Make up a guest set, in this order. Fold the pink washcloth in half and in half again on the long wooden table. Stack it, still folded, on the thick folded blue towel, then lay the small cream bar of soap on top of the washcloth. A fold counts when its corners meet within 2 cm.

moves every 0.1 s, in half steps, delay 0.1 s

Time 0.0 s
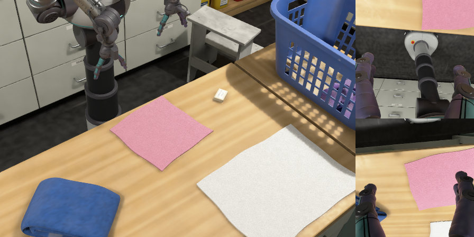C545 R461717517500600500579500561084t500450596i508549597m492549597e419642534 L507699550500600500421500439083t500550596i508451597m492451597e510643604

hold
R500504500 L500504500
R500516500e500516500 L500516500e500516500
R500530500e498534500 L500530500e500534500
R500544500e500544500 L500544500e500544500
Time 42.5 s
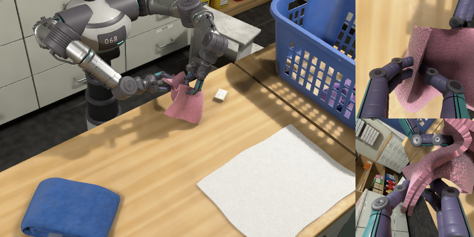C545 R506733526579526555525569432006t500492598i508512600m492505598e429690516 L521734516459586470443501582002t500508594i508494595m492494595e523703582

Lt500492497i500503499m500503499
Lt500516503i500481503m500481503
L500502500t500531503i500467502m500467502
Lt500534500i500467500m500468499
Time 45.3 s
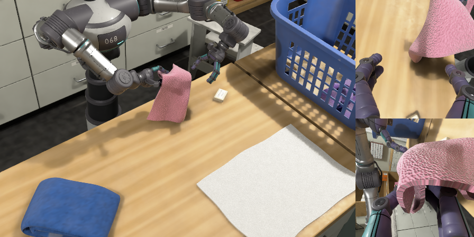C545 R502724523577529557495591460003t500492598i508507598m492505598e426683520 L533725530440565453440502580070t500541597i508460597m492460597e533706598

R489480493522506520500 L527510545479500530500
R491482493522506518500 L525520550479500530500
R491482493522508518500 L520530554479498530500
R491482495520506518500 L516534551483498526500
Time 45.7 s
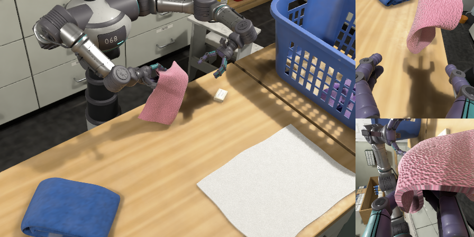C545 R500720521576531558479595478003t500492598i508507598m492505598e426680522 L539729541428539443439500579070t500541597i508460597m492460597e538715610

R494488497511504511500 L509522531490500515500
R498496498504502504500
hold
L498500500500500500500
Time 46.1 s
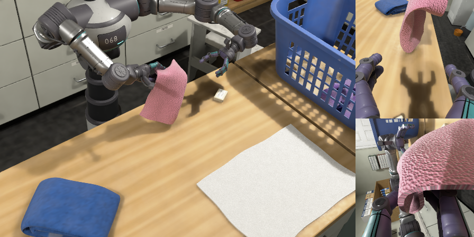C545 R500719521575531558475595481003t500492598i508507598m492505598e426679522 L540731544426534442439500579070t500541597i508460597m492460597e538718613

hold
hold
hold
hold
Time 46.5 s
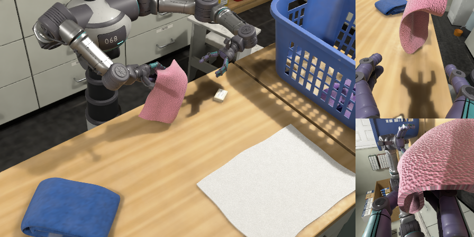C545 R500719521575531558475595481003t500492598i508507598m492505598e426679522 L540731544426534442439500579070t500541597i508460597m492460597e538718613

hold
hold
hold
hold
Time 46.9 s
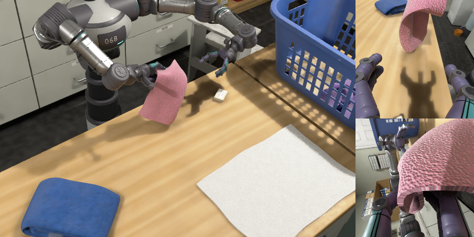C545 R500719521575531558475595481003t500492598i508507598m492505598e426679522 L540731544426534442439500579070t500541597i508460597m492460597e538718613

hold
hold
hold
hold
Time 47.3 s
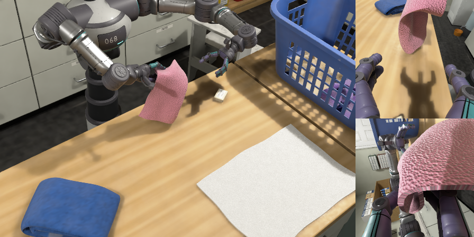C545 R500719521575531558475595481003t500492598i508507598m492505598e426679522 L540731544426534442439500579070t500541597i508460597m492460597e538718613

hold
hold
hold
hold
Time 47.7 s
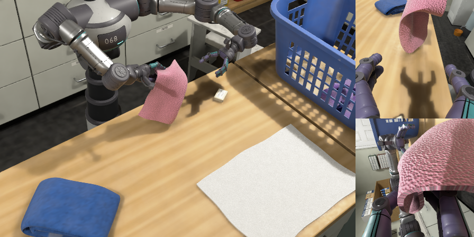C545 R500719521575531558475595481003t500492598i508507598m492505598e426679522 L540731544426534442439500579070t500541597i508460597m492460597e538718613

hold
hold
hold
hold
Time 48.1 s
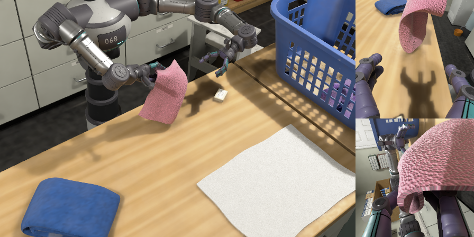C545 R500719521575531558475595481003t500492598i508507598m492505598e426679522 L540731544426534442439500579070t500541597i508460597m492460597e538718613

hold
hold
hold
hold
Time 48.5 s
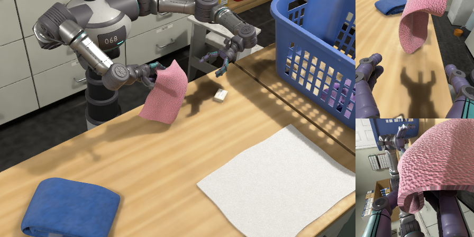C545 R500719521575531558475595481003t500492598i508507598m492505598e426679522 L540731544426534442439500579070t500541597i508460597m492460597e538718613

hold
hold
hold
hold
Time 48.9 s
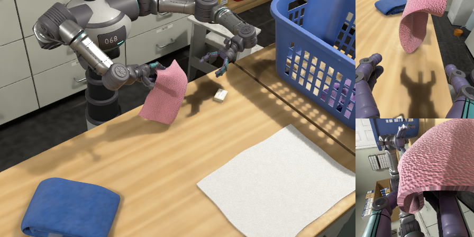C545 R500719521575531558475595481003t500492598i508507598m492505598e426679522 L540731544426534442439500579070t500541597i508460597m492460597e538718613

hold
hold
hold
L489484505498500502500
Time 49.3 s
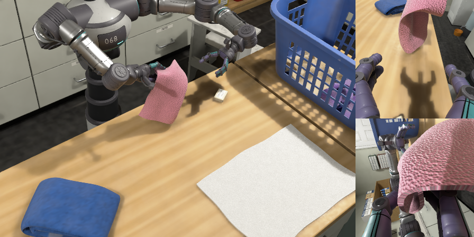C545 R500719521575531558475595481003t500492598i508507598m492505598e426679522 L539731544426534442439500579070t500541597i508460597m492460597e538718613

L475468511496500504500
L469462515495500507500
L469460515495500507500
L469460515495500507500
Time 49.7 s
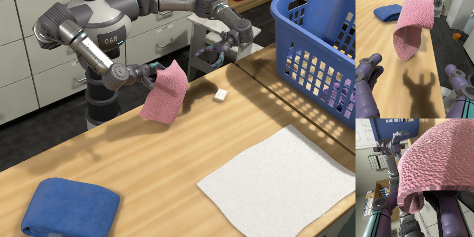C545 R500719521575531558475595481003t500492598i508507598m492505598e426679522 L534724546425529441439500579070t500541597i508460597m492460597e539716620

L469462513497500506500
L481476508
hold
L498498500
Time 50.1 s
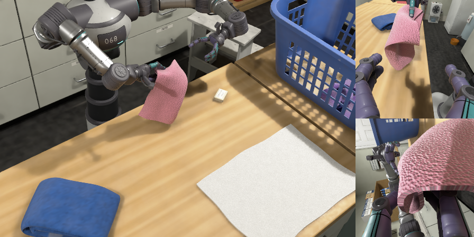C545 R500719521575531558475595481003t500492598i508507598m492505598e426679522 L530719548424526441439500579070t500541597i508460597m492460597e538715623

hold
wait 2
L500502498485504494500
L500502498472508485500e502518498
L500502496468510481500
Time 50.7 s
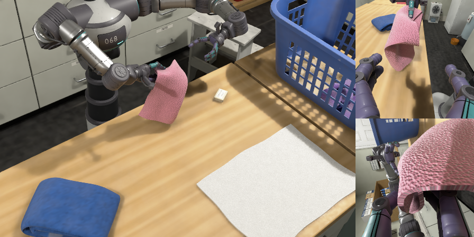C545 R500719521575531558475595481003t500492598i508507598m492505598e426679522 L530719548423525440441511580070t500541597i508460597m492460597e539716623

L500502496468510479500
L498502496468510479500
L498502496468508481500
L500502496468508481500
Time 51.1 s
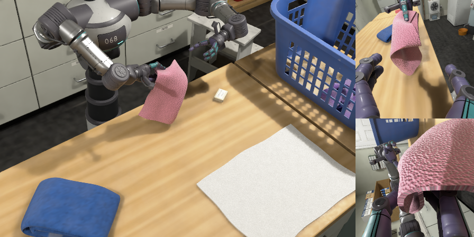C545 R500719521575531558475595481003t500492598i508507598m492505598e426679522 L530719547423522440450538578070t500541597i508460597m492460597e539718622

L500502496468508481500
L498502496468508479500
L498502496468506479500
L500502496468506481500
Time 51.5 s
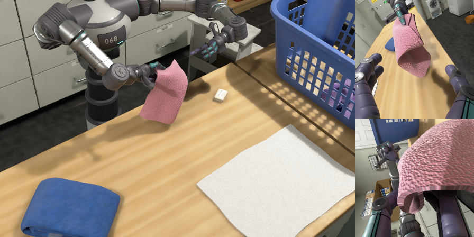C545 R500719521575531558475595481003t500492598i508507598m492505598e426679522 L529720546423519440462562568070t500541597i508460597m492460597e539720622

L500502496468508481500
L498502496468508479500
L498502496468506479500
L500502496466506482500
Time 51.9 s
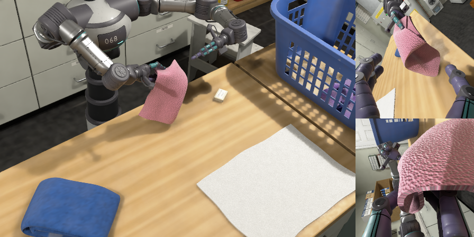C545 R500719521575531558475595481003t500492598i508507598m492505598e426679522 L529720545422516440474579555070t500541597i508460597m492460597e539721621

L500502496466506482500
L500502498468504479500
L498502498468504479500
L498504496468504481500
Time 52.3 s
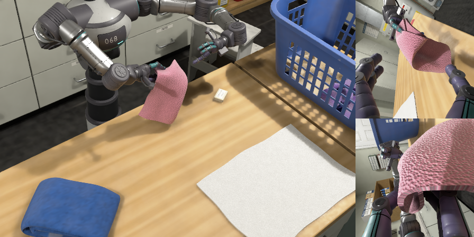C545 R500719521575531558475595481003t500492598i508507598m492505598e426679522 L529721544422512439490594531070t500541597i508460597m492460597e538723620

L500504496468504481500
L500502496468504479500
L498502496470504481500
L498500498481502488500
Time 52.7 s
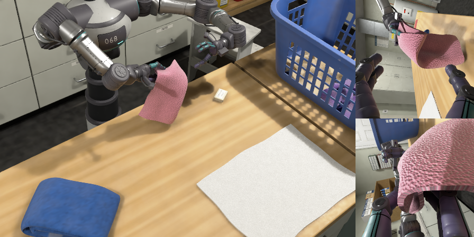C545 R500719521575531558475595481003t500492598i508507598m492505598e426679522 L529722544421509439503599511070t500541597i508460597m492460597e538725619

hold
hold
R502498498500504500500 L500498502509490507500t500499499i500502500m500502500e500504514
R504496496498506502500e505494510 L502496504518480516500t500496499i500505500m500506500
